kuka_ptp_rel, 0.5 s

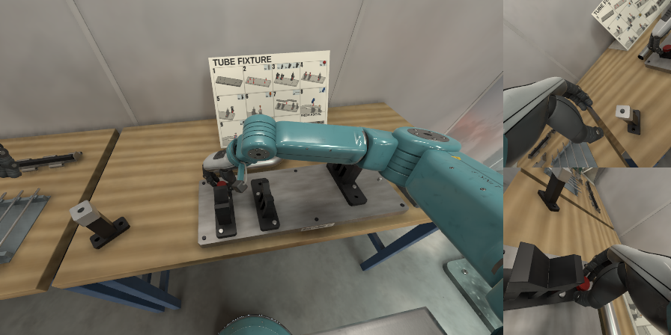R joints 80 25 -82 104 56 -61 28, 481 15 910, 1 -1 -100, 60 80 0, 32, tips 15 23 124, 21 71 126, 4 70 125. L joints 143 93 -108 131 88 -79 30, 396 360 1098, 0 0 -100, -98 17 0, 47, tips 15 -16 125, 24 -77 126, 6 -78 125. Torso joints 284. Base. Camera 155 -14 1337, 66 -11 -75, -17 -99 0

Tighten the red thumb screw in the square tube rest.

R: PTP_REL {A1 2.30, A2 -7.60, A3 2.58, A4 -24.74, A5 42.17, A6 -8.76, A7 -75.51}
R: GRIP(32.8)
L: PTP_REL {A1 0.09, A2 -0.04, A3 0.09, A4 -0.01, A5 0.09, A6 -0.11, A7 0.02}
L: GRIP(47.3)
